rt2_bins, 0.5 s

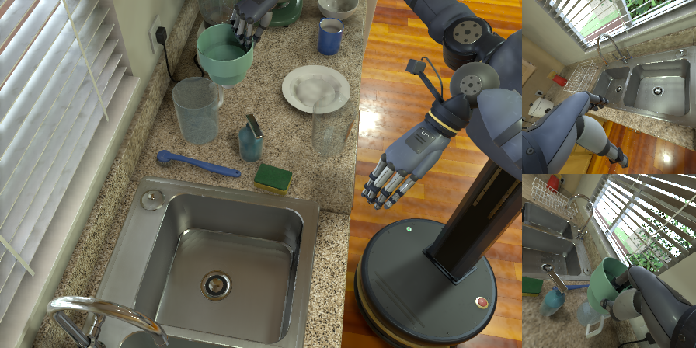R 463 -572 1226, 27 3 -96, 95 12 27, 0, tips 17 39 123, 21 53 126, 5 49 123, -13 49 122, -27 57 108. L 508 -35 1297, 0 0 -100, -100 0 0, 96, tips 15 12 123, 21 -106 124, 4 -106 125, -13 -107 122, -28 -104 102. Camera 1008 237 2028, -34 -47 -81, -82 57 1

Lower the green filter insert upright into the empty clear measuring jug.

0 54 189 126 128 123 182 254 127 127 128 128 128 128 128 128 128 128 128 128 129 128 128 128 128 128 128 128 128 0 128 128 128 128 128 128 128 128 128 128 128 128 128 128 128
